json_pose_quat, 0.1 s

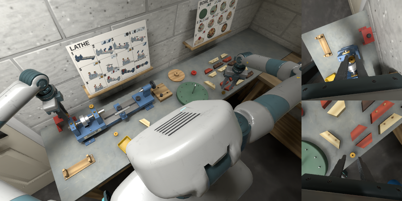R 331 -783 74, 0 0 -100, -76 -65 0, 42. L 615 210 233, 0 0 -100, 98 -18 0, 24. Base. Camera 49 83 926, 47 -34 -82, -57 -82 1
{"right": {"position": [0.331, -0.783, 0.074], "rotation": [0.003, -0.908, 0.419, 0.000], "gripper": 0.042}, "left": {"position": [0.615, 0.210, 0.233], "rotation": [0.001, -0.768, -0.640, 0.000], "gripper": 0.024}, "base": [0.000, 0.000, 0.000]}

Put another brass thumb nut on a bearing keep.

{"right": {"position": [0.329, -0.787, 0.047], "rotation": [-0.001, -0.908, 0.419, -0.001]}, "left": {"position": [0.619, 0.210, 0.218], "rotation": [-0.001, -0.765, -0.644, -0.003], "gripper": 0.000}}
